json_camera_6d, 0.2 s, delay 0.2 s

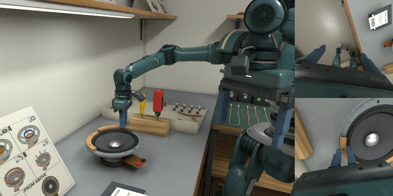R -103 113 986, -2 95 30, -22 29 -93, 17. L 197 59 451, -2 95 30, -55 -26 79, 110. Base. Camera 524, 2 -95 -30
{"right": {"position": [-0.103, 0.113, 0.986], "rotation": [0.976, 0.087, -0.202, -0.219, 0.290, -0.932], "gripper": 0.017}, "left": {"position": [0.197, 0.059, 0.451], "rotation": [-0.833, 0.151, -0.532, -0.552, -0.262, 0.791], "gripper": 0.110}, "base": [0.000, 0.000, 0.000]}

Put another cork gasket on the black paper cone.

{"right": {"position": [-0.103, 0.118, 0.986], "rotation": [0.976, 0.088, -0.202, -0.219, 0.289, -0.932], "gripper": 0.012}, "left": {"position": [0.197, 0.059, 0.451], "rotation": [-0.833, 0.151, -0.532, -0.552, -0.262, 0.791], "gripper": 0.110}, "base": [0.000, 0.000, 0.000]}
